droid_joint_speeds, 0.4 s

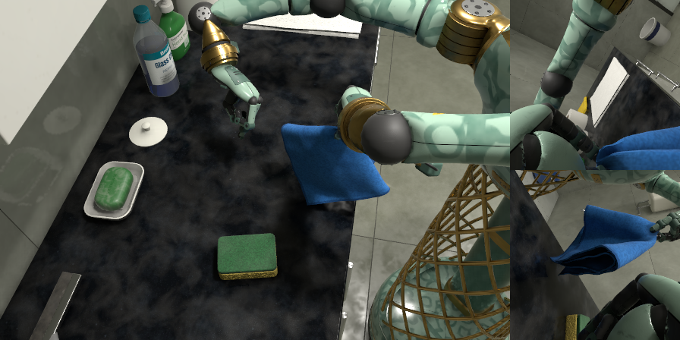R joints 97 65 77 47 -27 -95 -135, 420 -329 102, 43 34 -84, -33 92 20, 0, tips 18 38 68, 14 40 105, 5 37 62. L joints 134 -13 48 67 -151 56 74, 329 -174 195, 9 -35 -93, 59 77 -23, 0, tips 11 -34 104, 14 -49 106, 6 -38 53. Torso joints 704. Camera 641 166 724, -26 -53 -81, -85 53 -7

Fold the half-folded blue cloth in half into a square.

[0.02, -0.17, -0.01, -0.25, 0.01, -0.20, 0.00, 1.00, 0.000, 0.000, 0.000, 0.000, 0.000, 0.000, 0.000, 0.000, 0.000, 0.06, -0.20, -0.08, -0.47, 0.05, 0.41, 0.43, 1.00, 0.000, 0.000, 0.000, 0.000, 0.000, 0.000, 0.000, 0.000, 0.000, 0.000]
